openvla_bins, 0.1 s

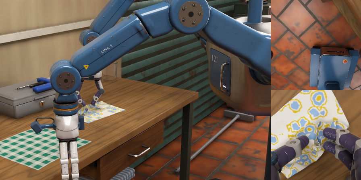R -177 43 1621, -6 96 28, -96 2 -27, 20, tips 0 -19 146, 12 18 146, -12 18 146. L -166 193 1066, -1 96 29, -22 -29 93, 126, tips 0 75 145, 12 -74 147, -12 -74 147. Camera 567, 1 -96 -29

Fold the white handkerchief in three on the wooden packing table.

128 131 129 128 122 127 40 128 128 128 128 128 128 128 128 128 128 128 128 128 128 128 255 128 128 128 128 128 128 128 128 128
